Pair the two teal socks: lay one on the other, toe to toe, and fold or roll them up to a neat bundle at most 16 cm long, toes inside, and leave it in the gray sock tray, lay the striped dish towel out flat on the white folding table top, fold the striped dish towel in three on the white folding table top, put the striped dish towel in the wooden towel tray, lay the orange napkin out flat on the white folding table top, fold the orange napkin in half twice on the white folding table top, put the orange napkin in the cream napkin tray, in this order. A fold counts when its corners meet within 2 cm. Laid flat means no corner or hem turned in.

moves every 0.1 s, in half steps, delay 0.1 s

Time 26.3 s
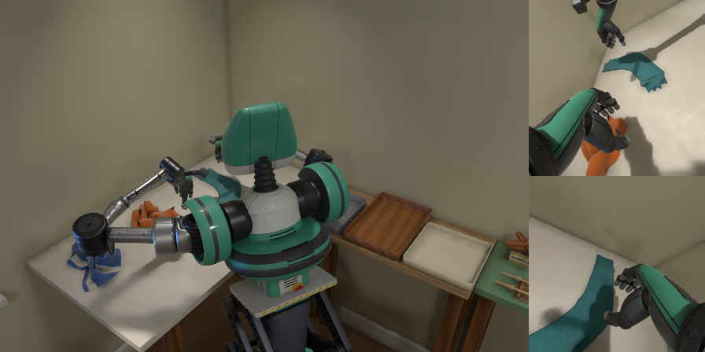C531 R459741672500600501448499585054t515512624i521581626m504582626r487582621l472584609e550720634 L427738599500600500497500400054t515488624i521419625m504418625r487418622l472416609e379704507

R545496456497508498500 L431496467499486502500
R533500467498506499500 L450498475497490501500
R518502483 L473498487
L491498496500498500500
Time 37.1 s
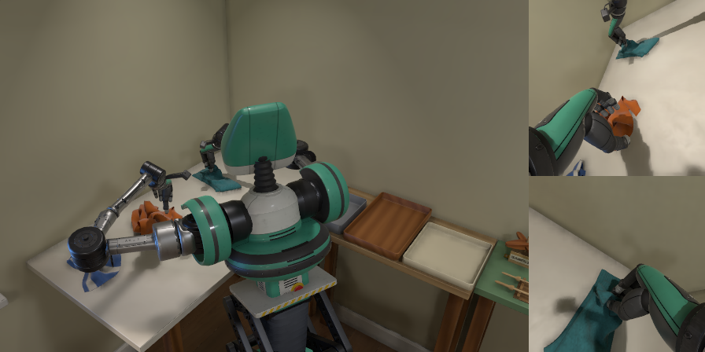C531 R439758692503600496428505569000t518533625i522549625m503548625r488547622l472587610e528709632 L413737592500600500506500400054t515488624i521419625m504418625r487418622l472416609e381704491

R498508503
hold
hold
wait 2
R498506496501500498500
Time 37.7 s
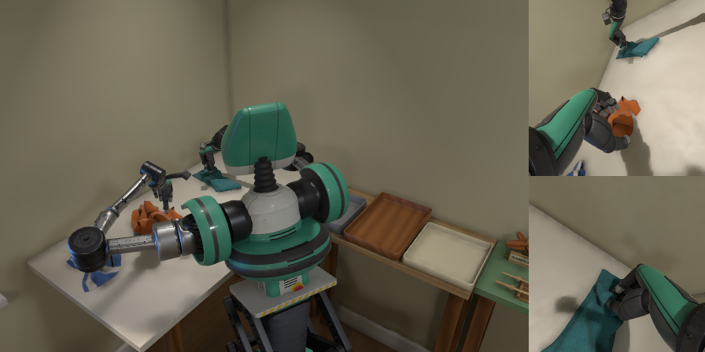C531 R439760693503600496427505569000t518533625i522549625m503548625r488547622l472587610e526710631 L413737592500600500506500400054t515488624i521419625m504418625r487418622l472416609e381704491

R496512495
R496508495
hold
hold
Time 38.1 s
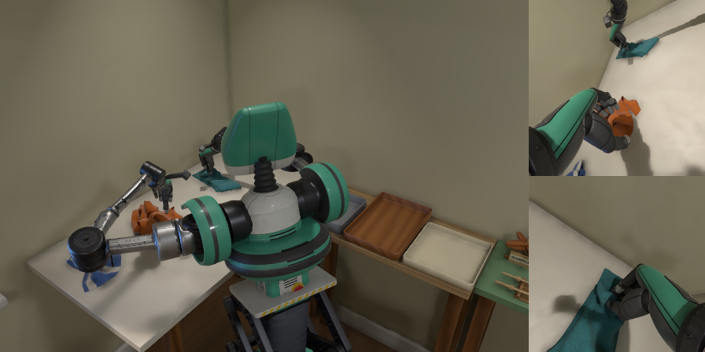C531 R438762692504600496428506569000t518533625i522549625m503548625r488547622l472587610e525711631 L413737592500600500506500400054t515488624i521419625m504418625r487418622l472416609e381704491

hold
Rt502537482i497481490m502492495r499503500l500501500
Rt500518493i499499498m501506499r499510501l500498500
Rt498493499i500518501m500523500r498525501l501489500
Rt497484500i500525500m500526500r499527501
Rt497479501i499523499m501522500r500515500l500495499
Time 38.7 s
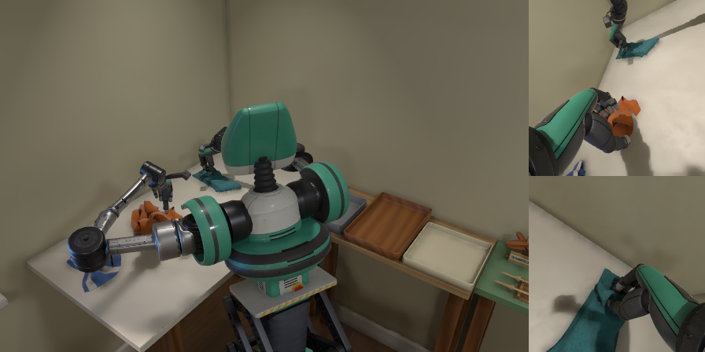C531 R438762692504600496428506569005t517536623i521555626m504556625r487557622l472583610e525711631 L413737592500600500506500400054t515488624i521419625m504418625r487418622l472416609e381704491

Rt499487501m501510500r501505499
Rt500496500i500504500m500503500r501503499
Rr501504499l500501500
hold
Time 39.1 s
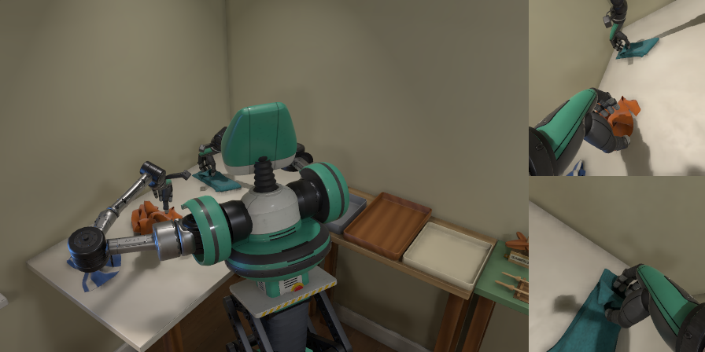C531 R438762692504600496428506569045t515517624i521577625m504577625r487573622l472578609e525711631 L413737592500600500506500400054t515488624i521419625m504418625r487418622l472416609e381704491

hold
hold
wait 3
R501470498503504502500
R503440495505506503500e523468508
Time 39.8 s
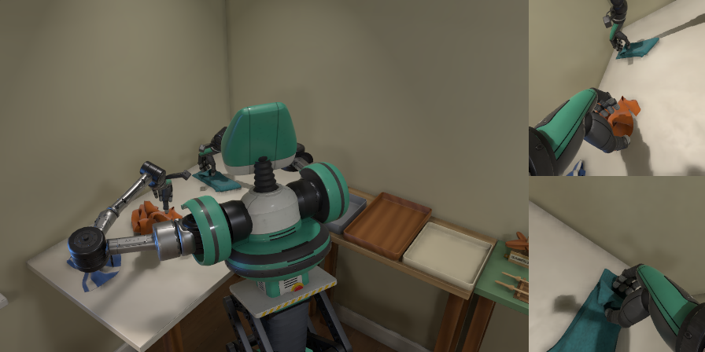C531 R438761692504600496428506569044t515517624i521576626m504577625r488577621l472579609e526710632 L413737592500600500506500400054t515488624i521419625m504418625r487418622l472416609e381704491

R509434487507510504500
R514446475507516507500
R529468459509522508500
R547486442508524505500
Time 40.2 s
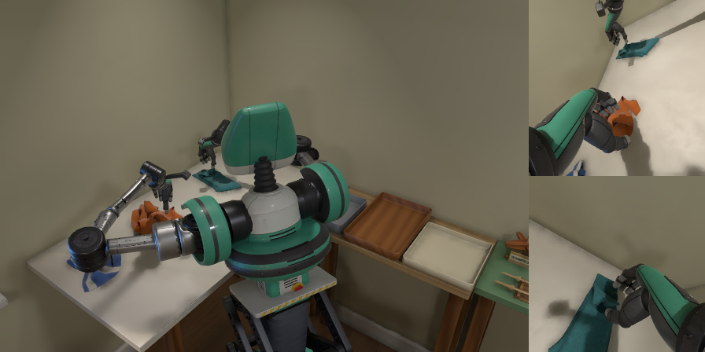C531 R440750690500600501433499575044t515517624i521576626m504577625r488577621l472579609e533705634 L413737592500600500506500400054t515488624i521419625m504418625r487418622l472416609e381704491

R560496429507524504500
R564496423506522506500e580490502
R556498432505518503500
R544500447502512501500
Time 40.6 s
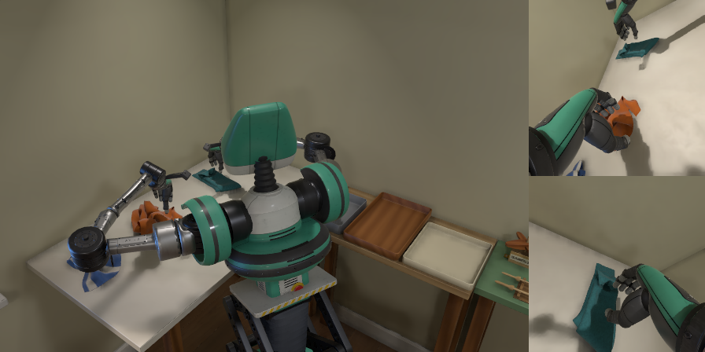C531 R453747674495599509449490586044t515517624i521576626m504577625r488577621l472579609e554703635 L413737592500600500506500400054t515488624i521419625m504418625r487418622l472416609e381703491

R523504472
R508502491
hold
hold
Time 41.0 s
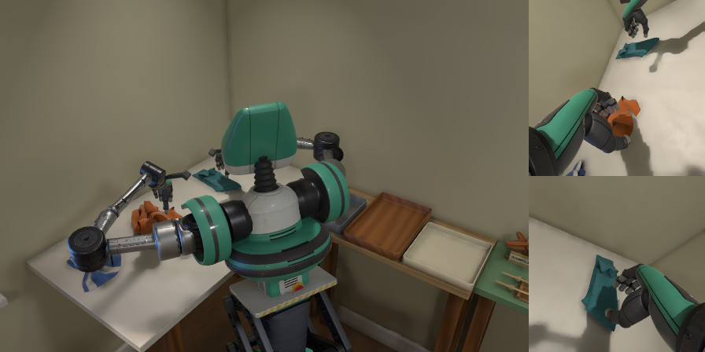C531 R457748669495599510453489587044t515517624i521576626m504577625r488577621l472579609e558703635 L413737592500600500506500400054t515488624i521419625m504418625r487418622l472416609e381704491

R505528496503506502500t500503500i500497500m500497500r500497500l500498500
R510556492508510503500t500504500m500499500r500496500l500496500
R512570489508512503500t501514498i500492499m500496499e506526499
R512564489507510504500t500502500i500498500m500499500
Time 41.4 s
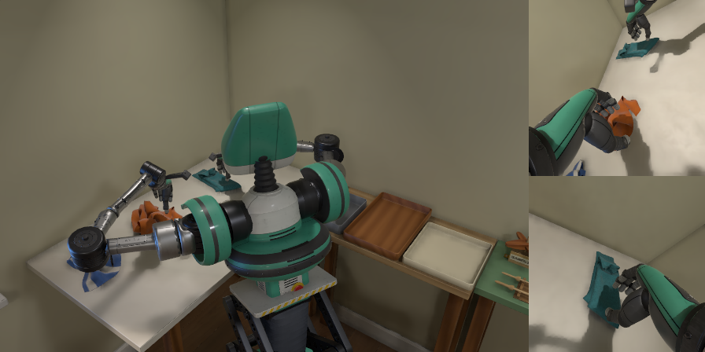C531 R459754668495599512456487589040t515519624i521574626m504575625r488574621l472577609e558706635 L413737592500600500506500400054t515488624i521419625m504418625r487418622l472416609e381704491

R507540493505506503500t501509498i500494499m500496499
Rt499495501i500502500m500499500
hold
Rm500501501
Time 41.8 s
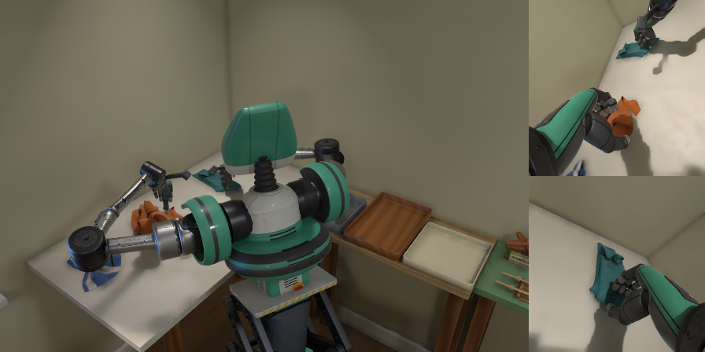C531 R460762667493598516461482590028t516527623i521569625m504572624r488573621l472575609e559710635 L413737592500600500506500400054t515488624i521419625m504418625r487418622l472416609e381703491

hold
R500502500t500499500
R500504500
R500506500
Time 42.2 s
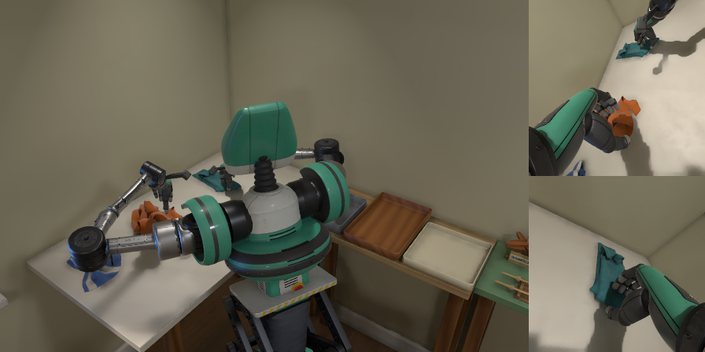C531 R460763667493598516461483590036t515521624i521572625m504573625r488573621l472575609e559710635 L413737592500600500506500400054t515488624i521419625m504418625r487418622l472416609e381703491

R500506500
R500506500
R500504500
R500504500
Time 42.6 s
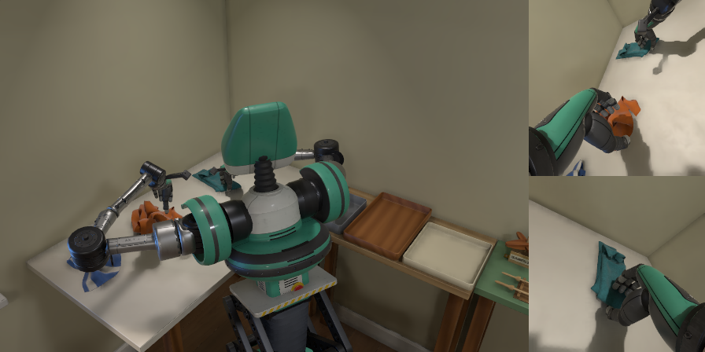C531 R460764667493598516461483590036t515521624i521572625m504573625r488573621l472575609e559710635 L413737592500600500506500400054t515488624i521419625m504418625r487418622l472416609e381703491

R499504502
R499504502
R500504500
hold
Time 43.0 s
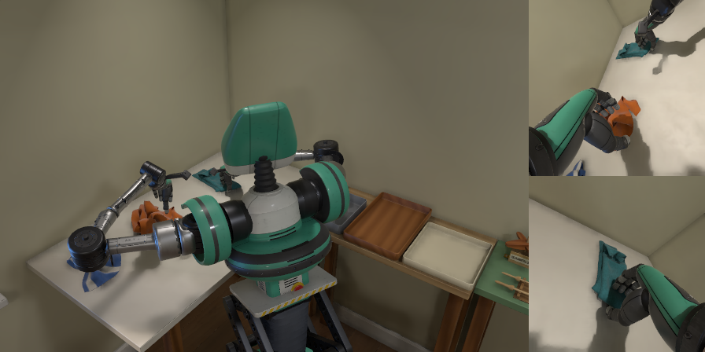C531 R460765667493598516461483590036t515521624i521572625m504573625r488573621l472575609e558711635 L413737592500600500506500400054t515488624i521419625m504418625r487418622l472416609e381703491

hold
R502500501
hold
Rt500503500i500498500m500497500r500498500l500498500
R499500502t500505500i500496500m500495500r500495500l500495500
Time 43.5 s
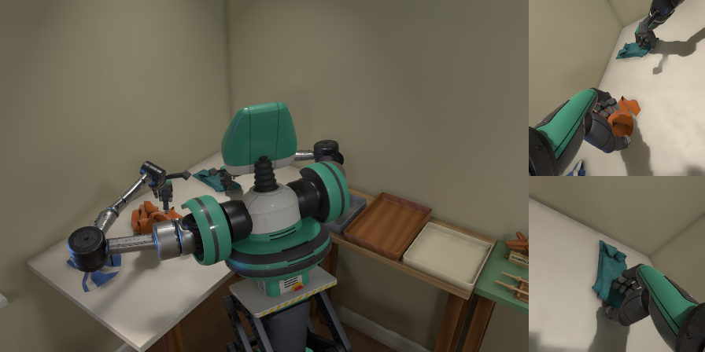C531 R460766667493598516461483590035t515522624i521571625m504572625r488572621l472574609e558711635 L413737592500600500506500400054t515488624i521419625m504418625r487418622l472416609e381703491

R498500503m500495500
R498500503t500504500i500496500m500495500r500495500l500495500
R498500503t500504500i500496500m500494500r500495500l500495500
R498502503t500504500i500496500m500494500l500495500
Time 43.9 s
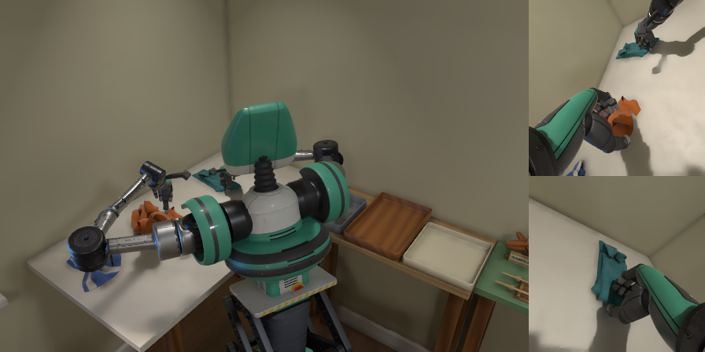C531 R459766668493598516461483590026t515527624i521567625m504567626r488567621l472569609e558711635 L413737592500600500506500400054t515488624i521419625m504418625r487418622l472416609e381703491

R500504504t500504500i500496500m500494499r500495500l501494500
R500504504t500504500i500496500m500494499r500495500l501494500
R500504504t500505500i500496500m500494500l500494500
Rt500505500i500496500m500495500r500495500l500494500
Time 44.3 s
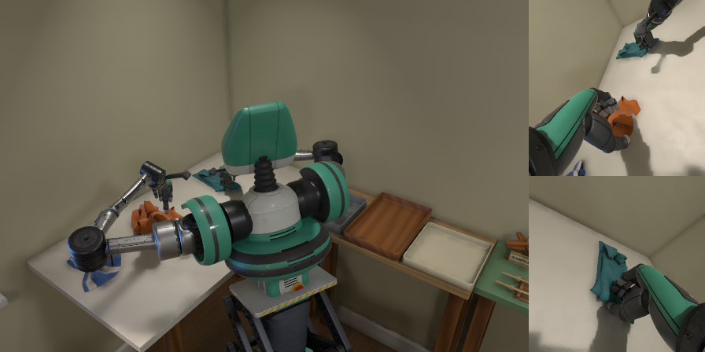C531 R459766669493598516461482590017t515530625i521562625m504562625r488561621l473562609e558711635 L413737592500600500506500400054t515488624i521419625m504418625r487418622l472416609e381703491

R499506502t500506500i500496500m500494500r500495500l500494500
R499506502t500506499i500495500m500494499r500495500l500494500
Rt501507499i500495500m500499499r500495500l500494500
Rt501507499i500495500r500495500l500494500
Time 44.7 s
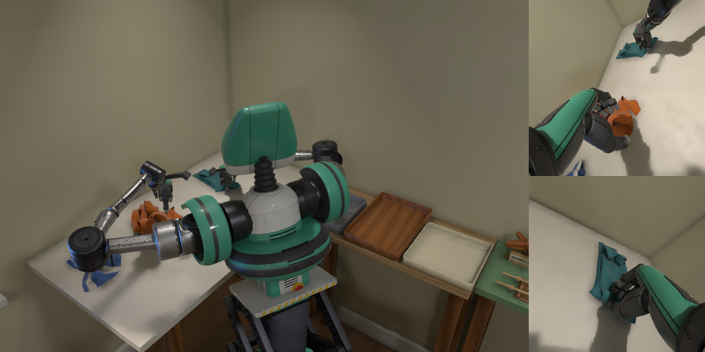C531 R459766670493598517461482590008t514535625i521558626m504558626r488555622l472553610e557711635 L413737592500600500506500400054t515488624i521419625m504418625r487418622l472416609e381703491

Ri500494500r500495500
Rt500506500i500492499r500495500
Rt502516495i499490496m500495499r500499500l501503500
Rt504532486i498481492m501490497r500498499l500502500
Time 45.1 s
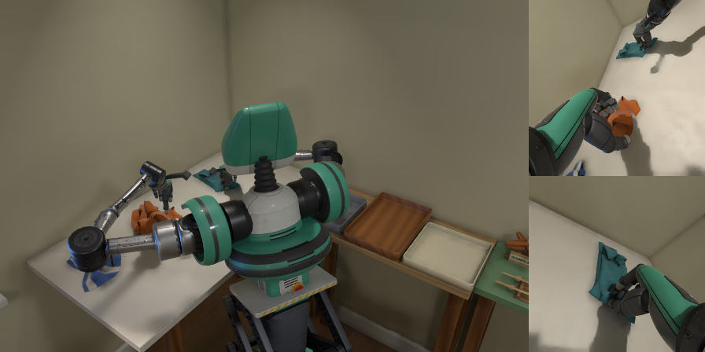C531 R459766670493598517461482590005t515537626i522556627m504558625r487551622l472550610e557711635 L413737592500600500506500400054t515488624i521419625m504418625r487418622l472416609e381703491

Rt506543476i497475488m501487495l500501500
Ri498475488
Rt506540477
Rt506541477i497475488r501497500l500499500
Rm500487495
hold
Ri497474488m501487494r500497499l500499500
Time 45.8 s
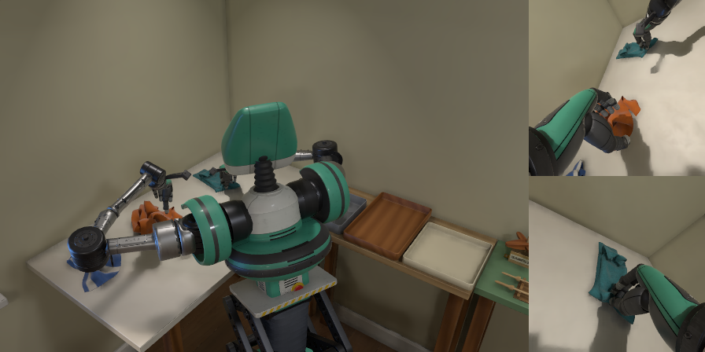C531 R459766670493598517461482590002t515539625i522555626m504557626r487550623l472550610e557711635 L413737592500600500506500400054t515488624i521419625m504418625r487418622l472416609e381703491

hold
R502506501r500497499
R498492503498496499500t506542476m501487494
R495478508498490499500
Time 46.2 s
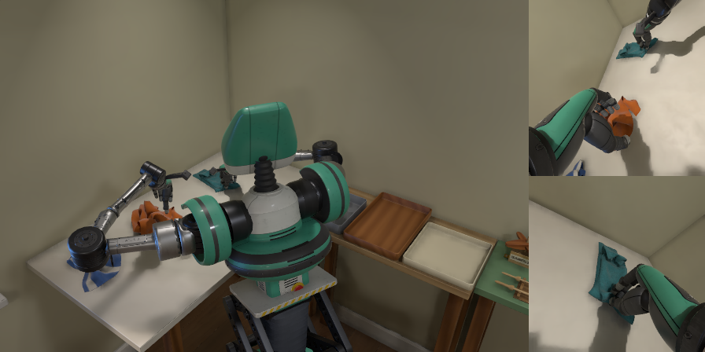C531 R459765670493598516460482590001t515539625i522555627m504556626r487549623l472550610e557711635 L413737592500600500506500400054t515488624i521419625m504418625r487418622l472416609e381703491

R492468512498488499500
R493462515500488500500i497474487
R491462513500488500500
R492464512500488500500
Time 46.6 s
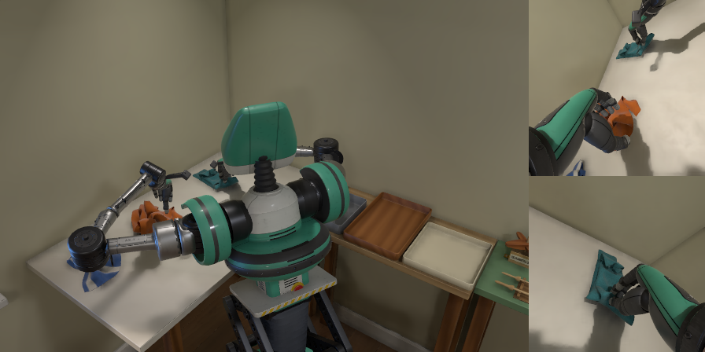C531 R457759672492599515453483586001t515539625i522555627m505556626r487549622l472549610e558709635 L413737592500600500506500400054t515488624i521419625m504418625r487418622l472416609e381703491

R494478506
R499492502499498502500
hold
hold
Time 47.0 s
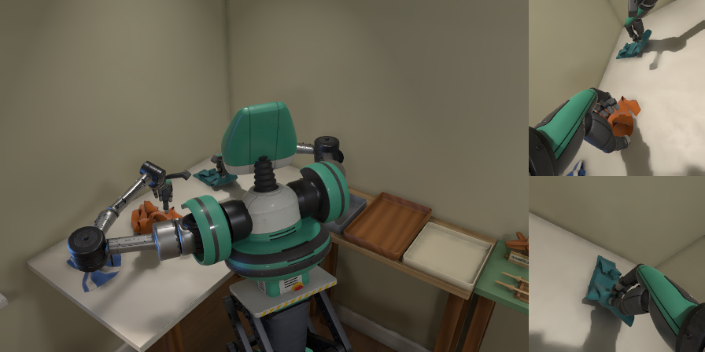C531 R456755674491599514449483584001t516539625i522555627m505556626r487549622l472549610e558707635 L413737592500600500506500400054t515488624i521419625m504418625r487418622l472416609e381703491

hold
hold
R500502500
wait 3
R495490504498496499500
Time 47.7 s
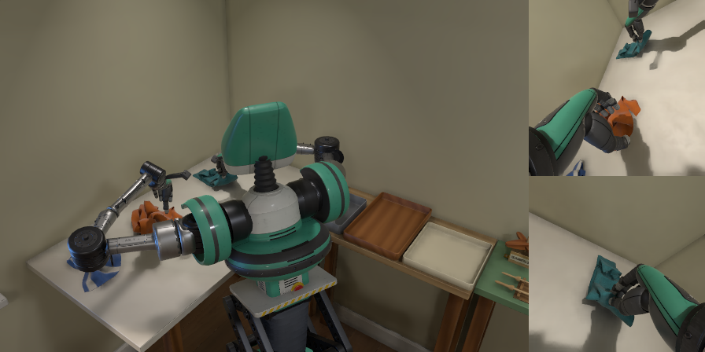C531 R456755674491599514449483584001t516539625i522555627m505556626r487549622l472549610e558707635 L413737592500600500506500400054t515488624i521419625m504418625r487418622l472416609e381703491

R491480511498492499500
R484470518498490499500
R480468523498488499500
R476472525499486497500
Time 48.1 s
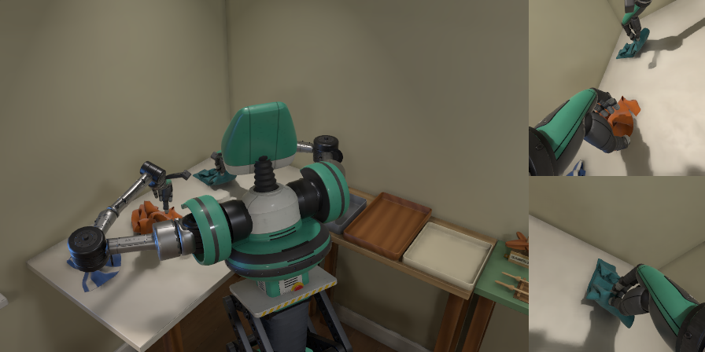C531 R454752676491599513445485582001t516539625i522555627m505556626r487549622l472549610e557706635 L413737592500600500506500400054t515488624i521419625m504418625r487418622l472416609e381703491

R475480527498484499500
R473484530498484499500e472490503
R470488531500486500500
R468492531500486500500
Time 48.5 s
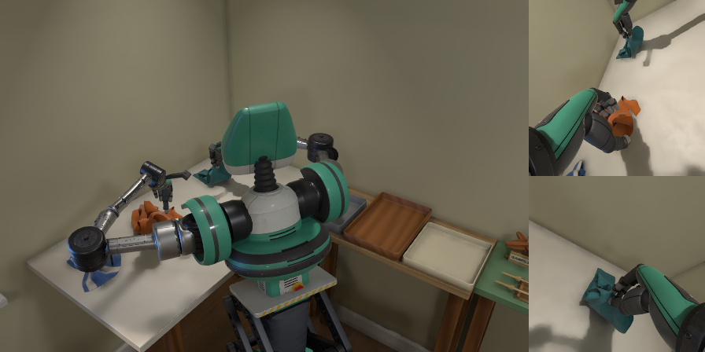C531 R448747682492599510436487575001t516539625i522555627m505556626r487548622l472549610e551704635 L413737592500600500506500400054t515488624i521419625m504418625r487418622l472416609e381704491

R468492531502484501500
R469500530502484501500
R470506528501484503500
R469514530501484503500
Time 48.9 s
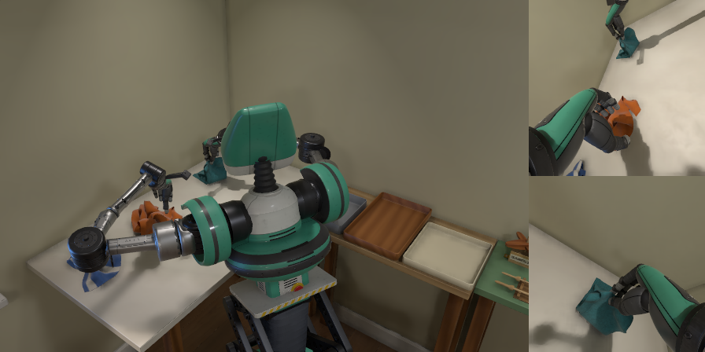C531 R440746689490599509426487566001t517539625i522555627m505555626r487548622l472549610e540705635 L413737592500600500506500400054t515488624i521419625m504418625r487418622l472416609e381704491

R469520530503486502500
R472524525503486502500
R476524523503488502500
R481528519501490503500
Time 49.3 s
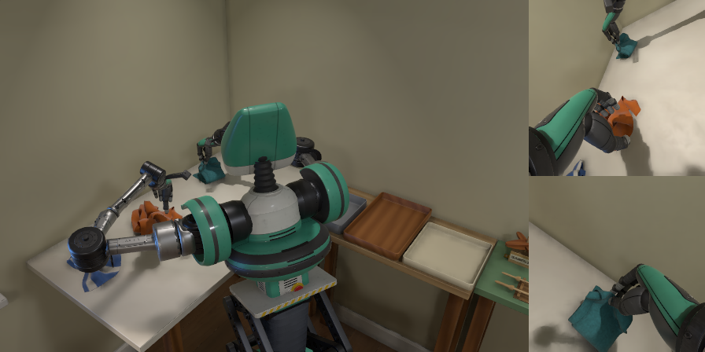C531 R434751695488599509420485557001t517539625i522555627m505555626r487548622l472549610e531709633 L413737592500600500506500400054t515488624i521419625m504418625r487418622l472416609e381704491

R485528516501490503500
R490524512
R493516507502496501500
R498508503
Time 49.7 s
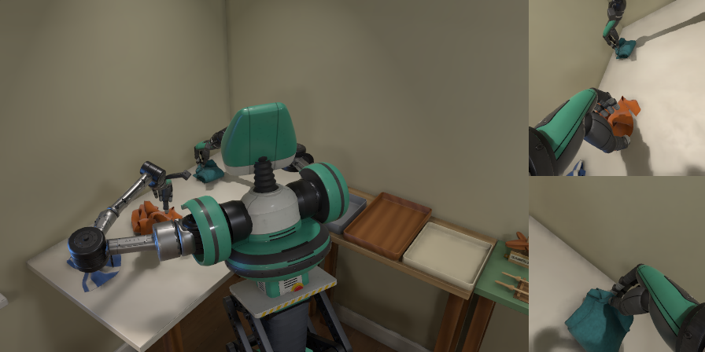C531 R431756698486599509417484553001t517539625i522555627m505555626r487548622l472549610e525712631 L413737592500600500506500400054t515488624i521419625m504418625r487418622l472416609e381704491

hold
R500500500502500501500
hold
hold
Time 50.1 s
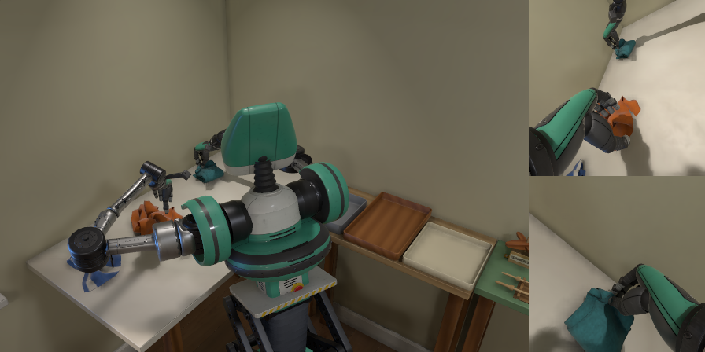C531 R430757699486599509416483552001t517539625i522555627m505555626r487548622l472549610e525713631 L413737592500600500506500400054t515488624i521419625m504418625r487418622l472416609e381704491

hold
hold
R500498500
R498496499
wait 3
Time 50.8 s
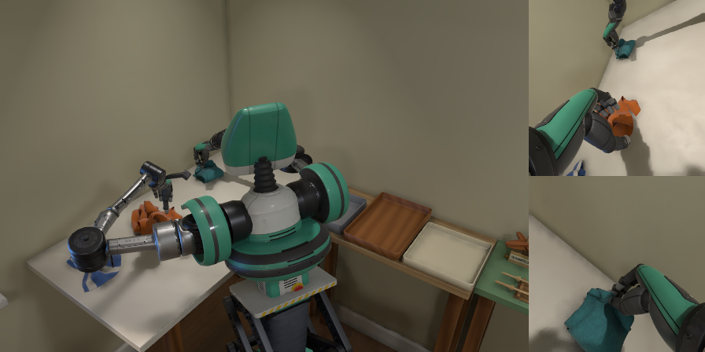C531 R430757699486599510416483552001t517539625i522555627m505555626r487548622l472549610e525713631 L413737592500600500506500400054t515488624i521419625m504418625r487418622l472416609e381704491

hold
R497508505
R492518509
R489524510
R490522508
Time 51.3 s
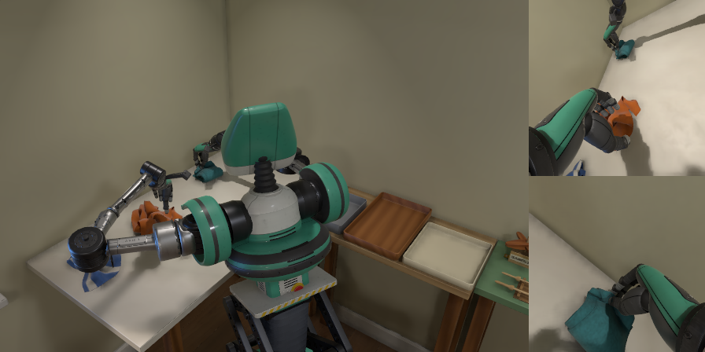C531 R429759700486599509416483552001t517539625i522555627m505555626r487548622l472549610e522713630 L413737592500600500506500400054t515488624i521419625m504418625r487418622l472416609e381704491

R494512506500500500500
hold
R500500500
hold
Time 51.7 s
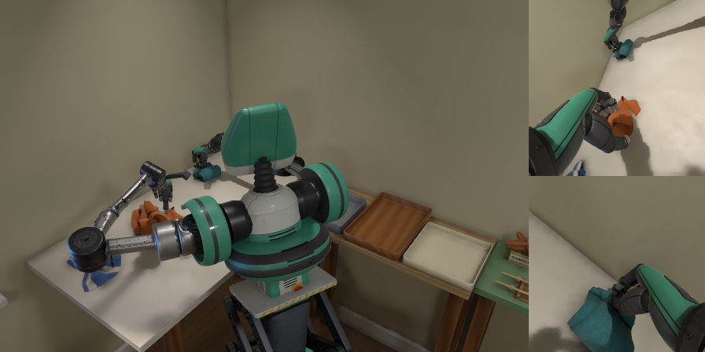C531 R428761701486599509416483552001t517539625i522555627m505555626r487548622l472549610e517714627 L413737592500600500506500400054t515488624i521419625m504418625r487418622l472416609e381704491

hold
hold
hold
R501500498
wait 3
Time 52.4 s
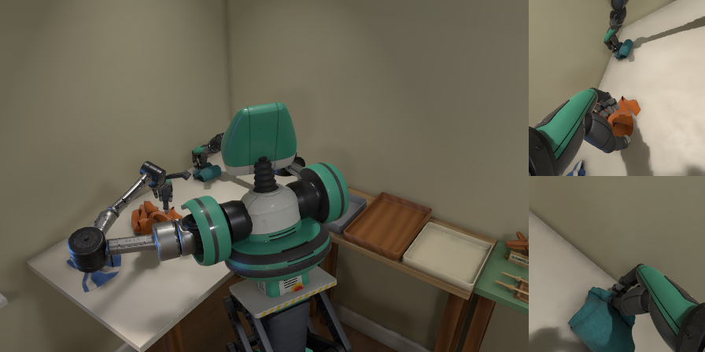C531 R428762700486599509416483552001t517539625i522555627m505555626r487548622l472549610e517714628 L413737592500600500506500400054t515488624i521419625m504418625r487418622l472416609e381704491

hold
Rt503538480i497477490m500490495r500501500l500501500
Rt500518492i498492496m500500498r500508500l499507500
Rt498493499i499510500m499511500r499518500l499518501
Rt498484500i499511499m500513500r500519499l500520500
Rt498481500i500514498m500513500l501514499
Rt499482500i500509499m500507500r501507499l501507499
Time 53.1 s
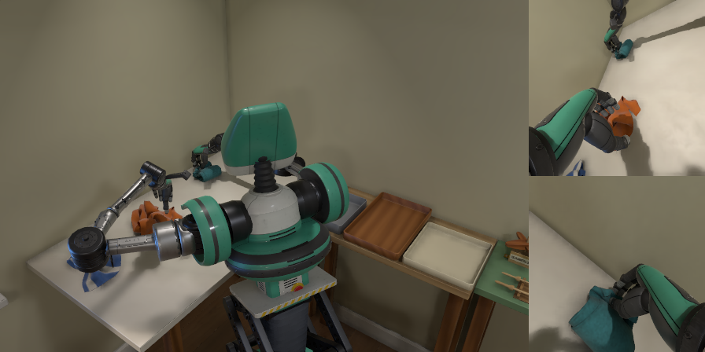C531 R428762700486599509416483552013t516535624i521562626m504564625r486564622l471565610e517714628 L413737592500600500506500400054t515488624i521419625m504418625r487418622l472416609e381704491

Rt499488499i500504500m500502500l501503499
hold
Ri500499500
Rt500499500l500501500
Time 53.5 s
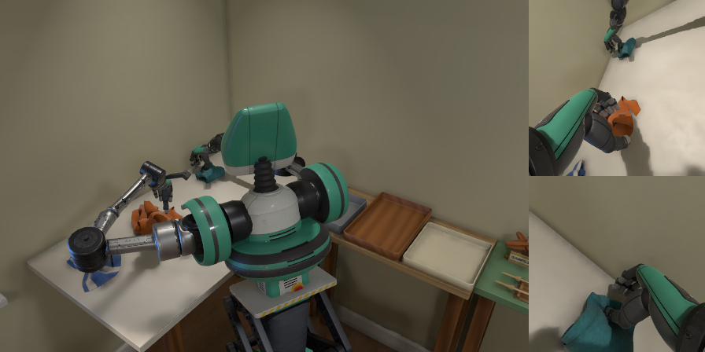C531 R428762700486599509416483552037t514518623i521571626m504570625r487570621l472572609e517714628 L413737592500600500506500400054t515488624i521419625m504418625r487418622l472416609e381704491

Rt500501501
Rt500503501
Rt501503501
Rt501504500
Rt501503500
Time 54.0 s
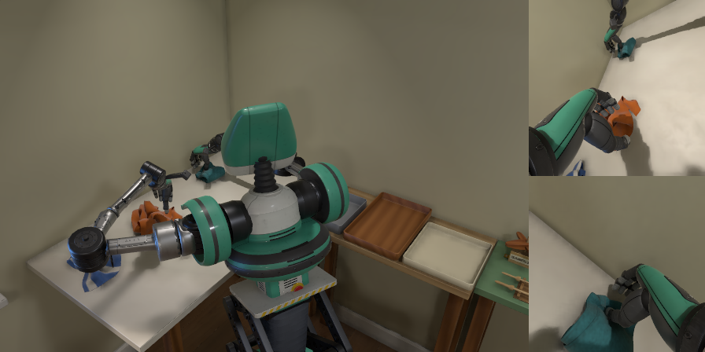C531 R428762700486599509416483552035t515520624i521570625m504570625r487570621l472573609e517714628 L413737592500600500506500400054t515488624i521419625m504418625r487418622l472416609e381704491

Rt500503500
hold
Rt500502500
hold
R500488500
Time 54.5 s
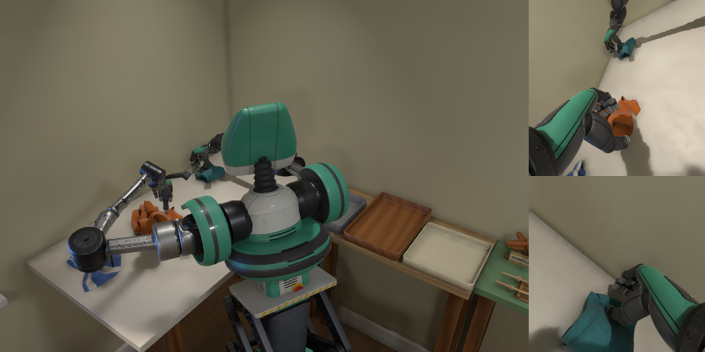C531 R428762700486599509416483552031t515524624i521570625m504570625r487570621l472573609e517714628 L413737592500600500506500400054t515488624i521419625m504418625r487418622l472416609e381704491

R502466501500502500500
R503450499498506499500
R508446495498510499500t500499500e518466509
R516456486496514495500
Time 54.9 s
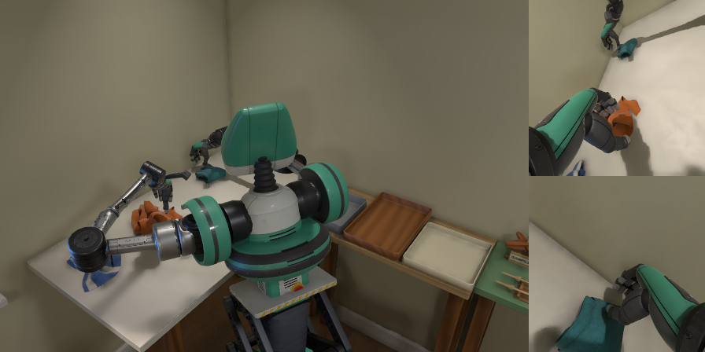C531 R428754700486599509418484554031t515524624i521570625m504570625r487571621l472573609e518712629 L413737592500600500506500400054t515488624i521419625m504418625r487418622l472416609e381704491

R529468478494520491500
R532488473492520490500
R530494476493518493500
R521496483494512494500
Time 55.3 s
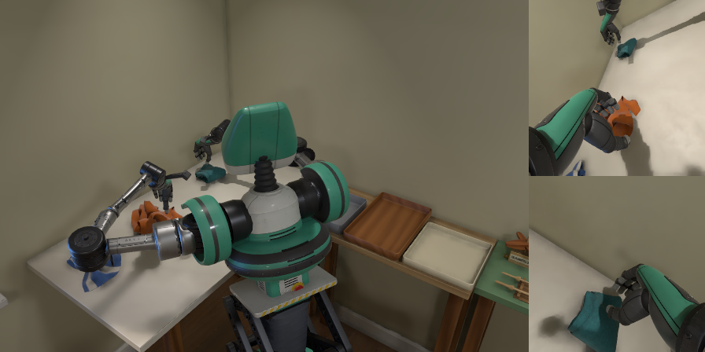C531 R434749696493600506425490566032t515524624i521570625m504570625r487571621l472573609e527706632 L413737592500600500506500400054t515488624i521419625m504418625r487418622l472416609e381703491

R511496490
hold
hold
R500500500
hold
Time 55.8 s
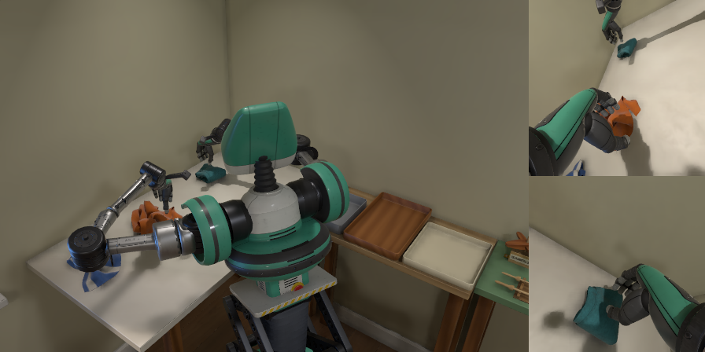C531 R436749694495600505428493569032t515523624i521570625m504570625r487571621l472573609e530704633 L413737592500600500506500400054t515488624i521419625m504418625r487418622l472416609e381703491

R500502500498500499500t500494500i500506500m500506500r500506500l500506500
R498504499497498498500t500489500i500512500m500511500r500511500l500511500
R497508498495496497500t500484500i500516500m500516500r500515501l500516500
R497510498496496495500t500482500i500517500m500517500r500517500l500516498
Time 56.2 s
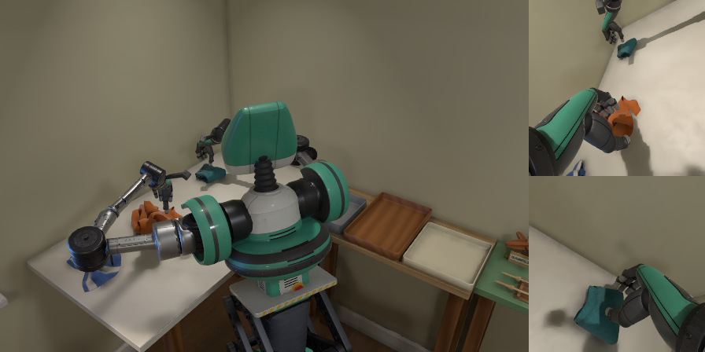C531 R436749694496600503427495568047t515516624i521578625m504578625r487578621l472581609e529705633 L413737592500600500506500400054t515488624i521419625m504418625r487418622l472416609e381703491

R498510499496498495500t500482500i500517500m500518500r500518500l500514496
R498508499496498495500t500482499i500517499m500518499r500515499l500513494
R498506499t500486499i500513499m500515500r500512500l500511495
R500504500498498499500t500491499i500508499r500507500
